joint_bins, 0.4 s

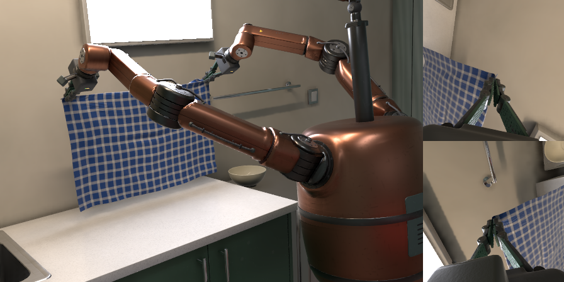R joints 134 44 -97 60 -95 60 -40, 818 -46 1377, 88 0 -47, -47 0 -88, 2. L joints 122 82 -96 66 101 -48 -79, 818 567 1371, 88 0 -47, 47 0 88, 2. Torso joints 336. Camera -757 1188 1494, 77 -61 -19, -62 -78 -7

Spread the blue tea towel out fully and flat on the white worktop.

131 141 128 163 137 145 142 9 132 152 126 166 122 107 142 0 128
